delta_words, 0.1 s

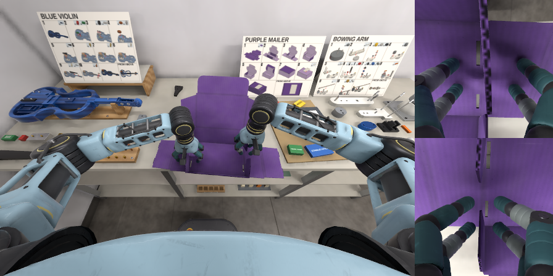R 159 494 291, 0 100 0, -100 0 6, 21, tips 19 -18 131, 19 19 131, -19 19 131, -19 -19 131. L -75 524 273, 0 100 1, -100 0 6, 66, tips 19 46 132, 19 -36 132, -19 -36 132, -19 41 132. Base. Head 0 55. Camera 541, 0 82 57, 100 0 0

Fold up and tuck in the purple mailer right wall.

R down 1 tipaway 0 close 8t500505500i500495500m500495500r500506500 L left 1 down 14 near 1 tipaway 0 open 43t500513500i500468497m500464495r500528496 B500500500
